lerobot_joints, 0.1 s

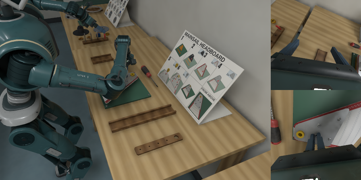R joints 63 11 -68 84 -118 101 128, 470 -9 890, 0 1 -100, -89 -45 0, 9. L joints 62 89 -63 134 -129 65 62, 446 365 1030, 70 11 -71, 15 -99 0, 110. Torso joints 405. Base. Camera 168 -885 1541, 30 71 -63, 92 -39 0
{"right_j1.pos": 63.0, "right_j2.pos": 11.2, "right_j3.pos": -68.0, "right_j4.pos": 83.8, "right_j5.pos": -118.2, "right_j6.pos": 101.1, "right_j7.pos": 127.7, "right_grip.pos": 9, "left_j1.pos": 62.5, "left_j2.pos": 89.4, "left_j3.pos": -62.9, "left_j4.pos": 134.0, "left_j5.pos": -128.9, "left_j6.pos": 64.9, "left_j7.pos": 62.1, "left_grip.pos": 100, "t1.pos": 404.7, "forward.pos": 0.0, "left.pos": 0.0, "turn_left.pos": 0.0}

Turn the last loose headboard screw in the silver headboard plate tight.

{"right_j1.pos": 61.3, "right_j2.pos": 10.1, "right_j3.pos": -65.3, "right_j4.pos": 83.4, "right_j5.pos": -120.8, "right_j6.pos": 103.3, "right_j7.pos": 149.2, "right_grip.pos": 0, "left_j1.pos": 62.4, "left_j2.pos": 89.4, "left_j3.pos": -62.9, "left_j4.pos": 134.0, "left_j5.pos": -128.9, "left_j6.pos": 64.9, "left_j7.pos": 62.2, "left_grip.pos": 100, "t1.pos": 404.8, "forward.pos": -0.1, "left.pos": -0.1, "turn_left.pos": 0.0}
